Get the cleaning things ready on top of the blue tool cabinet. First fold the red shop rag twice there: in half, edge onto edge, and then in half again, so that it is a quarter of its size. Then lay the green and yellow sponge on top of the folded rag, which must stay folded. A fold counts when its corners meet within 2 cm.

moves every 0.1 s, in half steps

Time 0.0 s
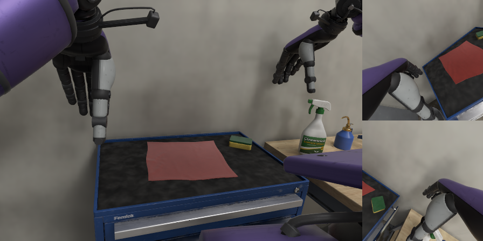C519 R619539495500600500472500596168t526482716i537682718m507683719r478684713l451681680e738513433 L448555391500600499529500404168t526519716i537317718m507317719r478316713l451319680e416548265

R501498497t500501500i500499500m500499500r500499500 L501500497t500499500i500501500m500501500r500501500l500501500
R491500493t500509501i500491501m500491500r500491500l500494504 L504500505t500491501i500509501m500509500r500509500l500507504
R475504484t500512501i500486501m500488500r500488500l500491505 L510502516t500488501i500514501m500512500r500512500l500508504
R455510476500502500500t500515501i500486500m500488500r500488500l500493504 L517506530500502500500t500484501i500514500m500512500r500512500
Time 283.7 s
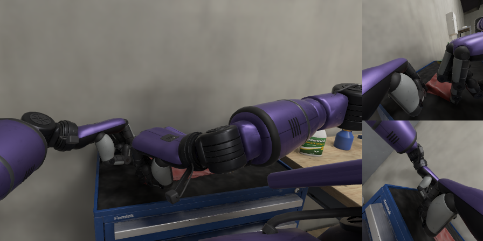C519 R475605404477588541430456556000t537577640i530583718m511576630r482570615l461568605e626539406 L465606433559579517465544417000t537423640i530416718m511424630r482430615l461432605e419568274

hold
hold
L499500498
R501500496 L497494497
R501492496i500501500 L487492494
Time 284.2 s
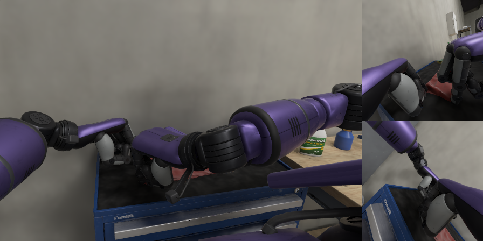C519 R475605403477588541430456556000t537577640i530583718m511576630r482570615l461568605e626539406 L465606433558579517464544417000t537423640i530417718m511424630r482430615l461432605e419568274

R503480497e506508506 L478490491
R511464502 L469484492i500499500
R526456512 L469482496
R547454523i499503501 L472484506
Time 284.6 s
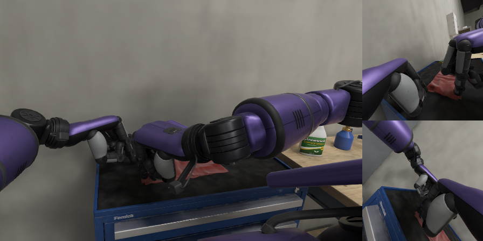C519 R477599404477588541430456556000t537576641i531581717m511576630r482570615l461568605e628536408 L459603432558579517465544417000t537423640i531419717m511424630r482430615l461432605e418567274

R563458532 L481488511
R561468533 L491492510
R548480527e544502533
R524492513
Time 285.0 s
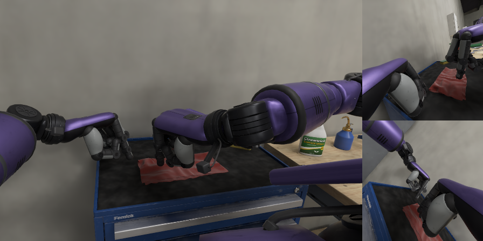C519 R488592410475588541430455555000t537577641i530582717m511576630r482570615l461568605e640532417 L456601434559579517464544417000t537423640i531419717m511424630r482430615l461432605e419567277

R507498502 L499498498
hold
hold
hold
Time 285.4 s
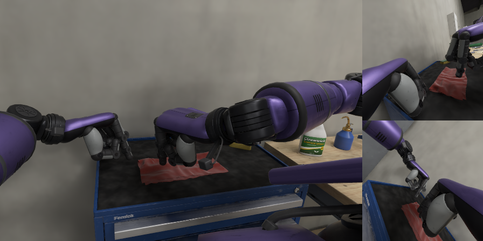C519 R490592412477589540430456556000t537577641i530582717m511576630r482570615l461568605e640532417 L456602434558579517464544417000t537423640i531419717m511424630r482430615l461432605e419567277

hold
hold
L501496497
L501496497
hold
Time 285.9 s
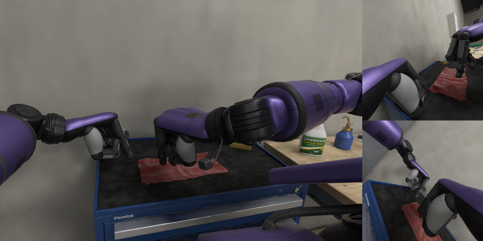C519 R490592412477589540430456556000t537577641i530582717m511576630r482570615l461568605e640532417 L456601434558579517464544417000t537423640i531419717m511424630r482430615l461432605e419567277

hold
R522486509497504497500 L505484496499504504500
R546472521492508496500 L509466497497510510500
R570456534487512494500 L518448498495514517500
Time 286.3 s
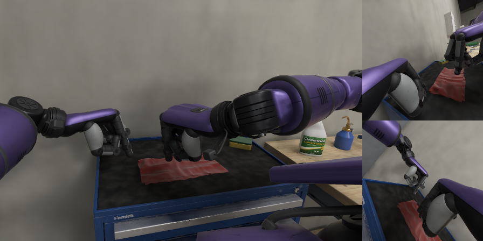C519 R496589414480590538431459560000t537577641i530582717m511576630r482570615l461568605e643530419 L457597434556582513459541419000t537423640i531419717m511424630r482430615l461432605e419566279

R583454540484516491500 L527442499495516521500
R588458542481516490500 L529448498494518524500
R590466544481518490500e565448525 L530456495494518524500
R594474549484518491500e566456525 L533468497497520520500
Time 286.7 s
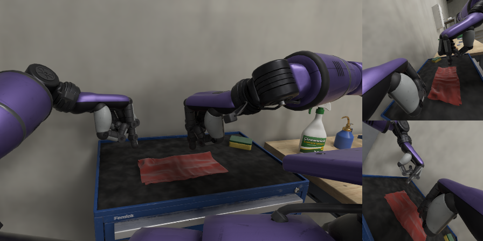C519 R516581424487595529438470572000t537577641i530582717m511576630r482570615l461568605e657522425 L462588433543590503443530423000t537423640i531419717m511424630r482430615l461432605e420560289

R596478546486518492500e570486528 L537480495501520519500e514484574
R599488545486518492500e570506530 L538490494502520518500
R598488547486518492500e572506527 L544490497504522516500
R597488545486518492500e573506525 L547490496504522516500
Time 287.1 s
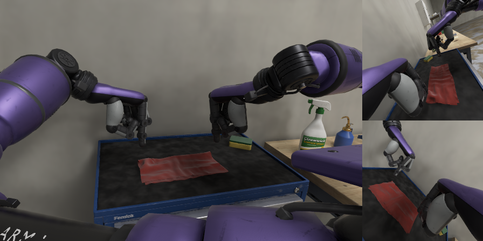C519 R537579433492597521447478582000t537577641i530582717m511576630r482570615l461568605e674519431 L469586432531595499428523434000t537423640i531419717m511424630r482430615l461432605e421556297

R597490545486516492500e570510521 L554492495504522516500
R598490547488518491500e573510520 L556492497504522518500
R599490545486518492500 L561492497504522516500
R599494545486518492500 L566496495504520516500
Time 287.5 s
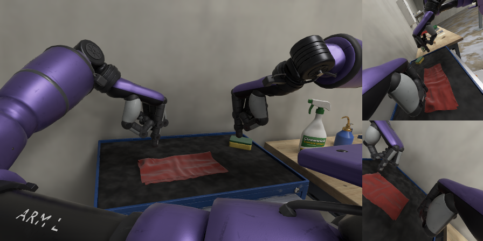C519 R558577442495599512456487589000t537577641i530582717m511576630r482570615l461568605e691519436 L481586432518598498416514447000t537423640i531419717m511424630r482430615l461432605e423554305

R598494547487516494500 L567494497504520516500
R599494545487516494500 L571494495504522516500e527492567
R599494543489516493500 L575492496505522515500e527488567
R584496538489514493500 L565496498505518513500
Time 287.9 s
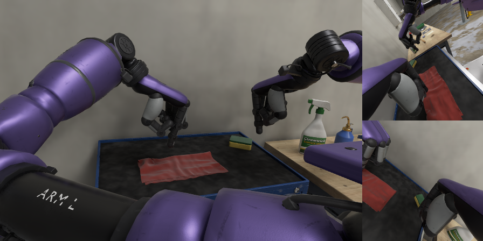C519 R576576450497600506465494594000t537577641i530582717m511576630r482570615l461568605e709520437 L493585431506600499409505460000t537423640i531419717m511424630r482430615l461432605e426552314

R566500529491512493500 L552496498503514509500
R548498521494508494500 L537498497502510506500
R533496514496506495500 L526498497501506502500
R519496506 L516496496
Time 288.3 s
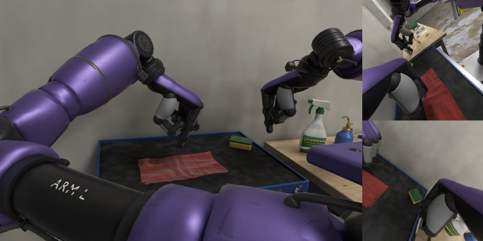C519 R588576455499600500471500596000t537577641i530582717m511576630r482570615l461568605e719521437 L502585431499600500405499468000t537423640i531419717m511424630r482430615l461432605e429550320

L505496496501502497500
hold
hold
hold
